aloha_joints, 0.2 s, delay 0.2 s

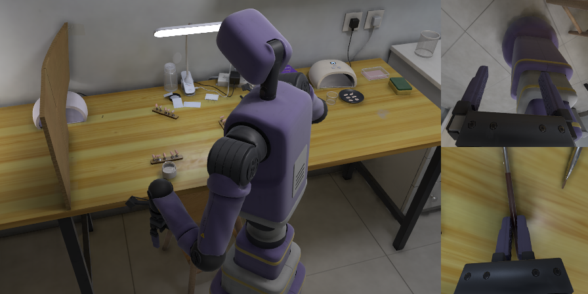R joints -16 45 26 86 51 -71 -5, 252 -452 14, 25 -7 -97, -29 -96 -1, 7. L joints 1 23 -20 115 20 -102 28, 254 150 -3, 0 0 -100, 0 -100 0, 68. Torso joints 338. Camera -242 783 995, 35 -68 -64, -88 -48 3
[0.026, 0.398, -0.358, 2.010, 0.352, -1.782, 0.486, 1.00, -0.271, 0.791, 0.462, 1.497, 0.888, -1.234, -0.090, 0.11, 0.338]

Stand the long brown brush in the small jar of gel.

[0.026, 0.399, -0.357, 2.010, 0.353, -1.782, 0.486, 1.00, -0.292, 0.808, 0.494, 1.538, 0.903, -1.270, -0.073, 0.00, 0.338]
